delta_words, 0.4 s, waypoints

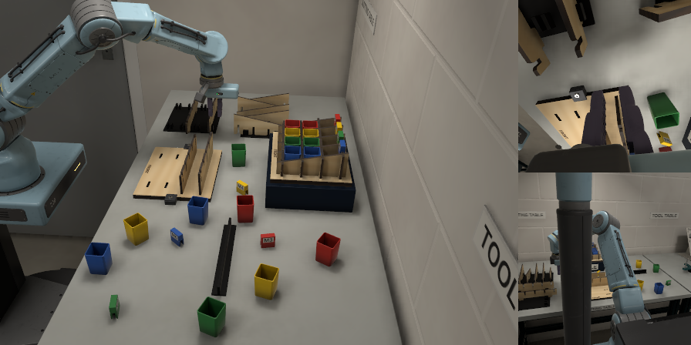R -124 627 1273, 0 100 0, 100 0 -6, 15. Base. Camera 731, 1 55 83, 100 -2 0

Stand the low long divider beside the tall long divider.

R right 29 down 13 away 111 tipaway 0
